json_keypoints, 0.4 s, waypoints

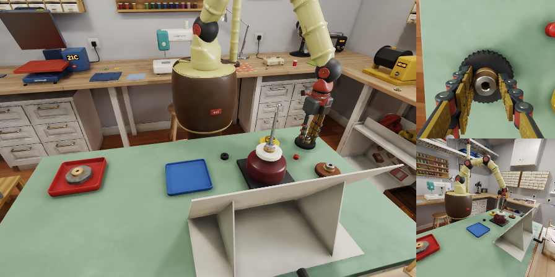R 587 261 39, 0 0 -100, 0 -100 0, 35. Base. Camera 1150 -380 547, -77 28 -57, 33 94 0
{"arm": {"points": [586.8, 261.2, 159.3, 586.6, 288.8, 39.3, 586.9, 233.5, 39.3]}, "base": [0.0, 0.0, 0.000]}

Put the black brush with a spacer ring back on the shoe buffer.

{"arm": {"points": [588.6, 258.9, 214.5, 588.9, 281.4, 94.5, 587.9, 235.8, 94.6]}, "base": [0.2, -0.2, 0.000]}
